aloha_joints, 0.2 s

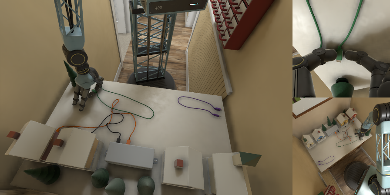R joints 49 56 -7 110 20 16 -26, 402 -488 14, 0 0 -100, 68 -73 0, 15, tips 0 -21 158, 30 125 157, 0 17 160, -30 119 162. Torso joints 657. Base. Camera 923 -321 676, -52 15 -84, 24 97 2
[0.862, 0.972, -0.116, 1.914, 0.347, 0.276, -0.446, 0.10, 0.000, -0.021, 0.158, 0.030, 0.125, 0.157, 0.000, 0.017, 0.160, -0.030, 0.119, 0.162, 0.657, 0.000, 0.000, 0.000]

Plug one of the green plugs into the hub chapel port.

[0.865, 0.973, -0.113, 1.918, 0.348, 0.270, -0.447, 0.10, 0.000, -0.021, 0.159, 0.030, 0.124, 0.157, 0.000, 0.018, 0.160, -0.030, 0.124, 0.157, 0.657, 0.000, 0.000, 0.000]
